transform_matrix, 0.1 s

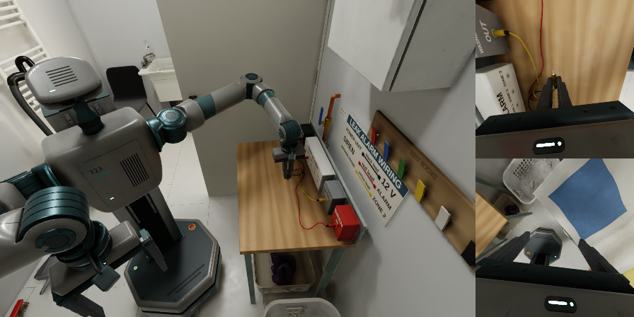R 512 -101 349, 0 0 -100, 0 -100 0, 128. L 380 589 88, -1 6 -100, -57 -82 -4, 12. Base. Camera 816 -8 848, -60 44 -66, 65 76 -8
right matrix: 1.000 -0.001 -0.002 0.512 -0.001 -1.000 -0.001 -0.101 -0.002 0.001 -1.000 0.349; gripper: 0.128
left matrix: 0.819 -0.573 -0.006 0.380 -0.572 -0.818 0.056 0.589 -0.037 -0.042 -0.998 0.088; gripper: 0.012
base: 0.000 0.000 0.000

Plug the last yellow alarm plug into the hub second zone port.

right matrix: 1.000 -0.001 -0.001 0.512 -0.001 -1.000 -0.001 -0.101 -0.001 0.001 -1.000 0.349
left matrix: 0.920 -0.392 0.014 0.387 -0.392 -0.917 0.073 0.600 -0.016 -0.073 -0.997 0.087; gripper: 0.000
